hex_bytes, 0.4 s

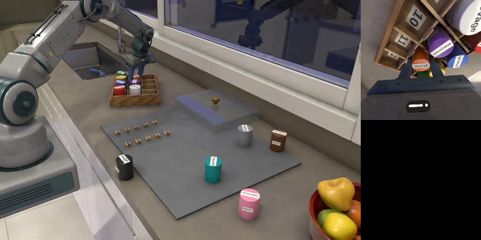R -204 497 1369, -24 95 20, -64 1 -77, 45. Base. Camera 563, 0 46 89, 100 0 0

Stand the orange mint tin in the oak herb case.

7FC7FE7FE8077FC7FD715800800800
